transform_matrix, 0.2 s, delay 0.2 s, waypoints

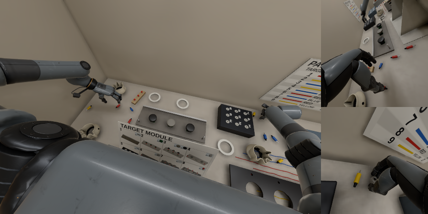R 668 -564 18, 0 0 -100, 85 -53 0, 26, tips 17 25 123, 25 67 124, 6 68 124, -13 40 67. L 410 433 133, 0 0 -100, -36 93 0, 70, tips 17 -4 124, 27 -90 125, 6 -90 125, -13 -40 66. Base. Head 17 57. Camera 117 21 688, 52 16 -84, 29 -96 0
right matrix: 0.527 0.850 -0.001 0.668 0.850 -0.527 0.000 -0.564 -0.001 -0.001 -1.000 0.018; gripper: 0.026; thumb: 0.017 0.025 0.123; index: 0.025 0.067 0.124; middle: 0.006 0.068 0.124; ring: -0.013 0.040 0.067
left matrix: -0.932 -0.361 0.000 0.410 -0.361 0.932 0.003 0.433 -0.001 0.002 -1.000 0.133; gripper: 0.070; thumb: 0.017 -0.004 0.124; index: 0.027 -0.090 0.125; middle: 0.006 -0.090 0.125; ring: -0.013 -0.040 0.066
base: 0.000 0.000 0.000
head: 0.299 1.000

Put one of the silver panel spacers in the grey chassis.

right matrix: 0.519 0.855 0.000 0.668 0.855 -0.519 0.000 -0.564 0.000 0.000 -1.000 0.018; gripper: 0.015; thumb: 0.017 0.031 0.123; index: 0.025 0.061 0.124; middle: 0.006 0.062 0.124; ring: -0.013 0.040 0.066
left matrix: -0.935 -0.355 -0.001 0.410 -0.355 0.935 0.001 0.433 0.001 0.002 -1.000 0.133
base: 0.000 0.000 0.001
head: 0.289 0.997
